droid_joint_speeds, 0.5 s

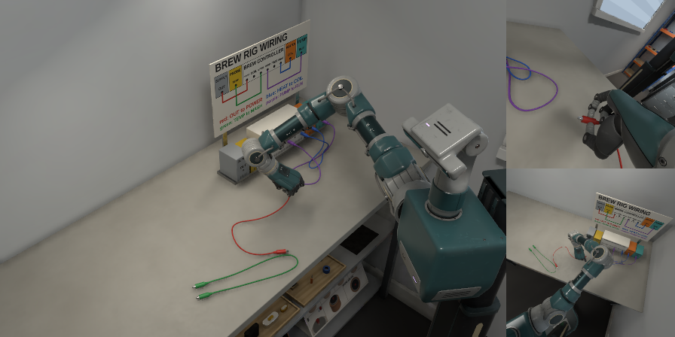R joints -34 112 5 96 -65 97 31, 309 -483 52, -8 -21 -97, -94 33 0, 0, tips 17 35 106, 23 56 107, 6 45 62, -10 43 55, -22 42 51. Torso joints 655. Base. Camera 571 789 1161, -9 -78 -62, -99 12 -1

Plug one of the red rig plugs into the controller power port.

[0.69, -0.07, -0.72, 0.21, -0.73, -0.12, -0.91, 1.00, 0.000, 0.000, 0.000, 0.000, 0.000, 0.000, 0.000, 0.000, 0.000, 0.000, 0.000, 0.000, 0.000, 0.000, 0.000, 0.000, 0.000, 0.000, 0.000]
